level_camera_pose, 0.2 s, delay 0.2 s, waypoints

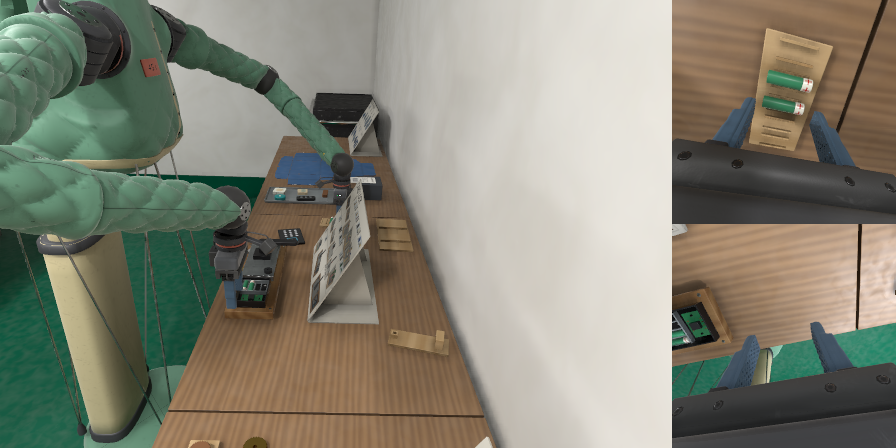R -207 563 822, 0 100 0, 0 0 -100, 60. L 38 706 1585, 0 100 0, 12 0 99, 64. Base. Camera 745, 1 42 91, 100 -3 0
R448641455500600500500500400060 L510676646500600500512500599064 B500500500

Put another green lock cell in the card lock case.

L509679646500600500513500599064
